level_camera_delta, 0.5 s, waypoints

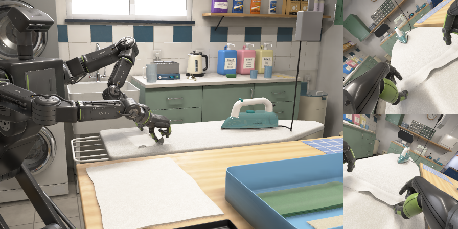R -37 436 1373, 14 93 35, 89 -27 36, 18, tips 15 23 124, 15 70 125, 6 43 74, -10 40 66, -21 39 60. L -115 438 1544, 26 96 8, -89 27 -36, 18, tips 15 -23 124, 15 -70 125, 6 -43 74, -10 -40 66, -22 -39 59. Camera 462, 0 24 97, 100 -1 0

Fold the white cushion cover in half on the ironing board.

R548476520500500500501t500500500i500500500m500501500r500500500l500500499 L549475520500500500501t500500500i500500500m500500500r500500500l500499499
